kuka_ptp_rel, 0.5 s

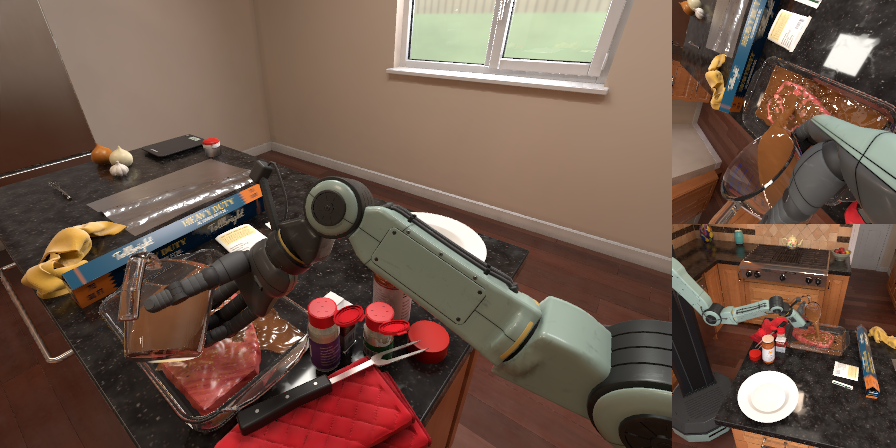R joints -51 29 83 29 -72 100, 420 658 141, -40 89 -20, 54 6 -84, 95, tips 19 -12 147, 27 103 150, 5 101 150, -17 95 145. Torso joints 730. Camera 68 468 485, 85 -6 -53, -8 -100 -3

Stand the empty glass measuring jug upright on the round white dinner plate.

PTP_REL {A1 1.71, A2 2.11, A3 -3.97, A4 5.54, A5 -2.57, A6 1.83}
GRIP(80.2)
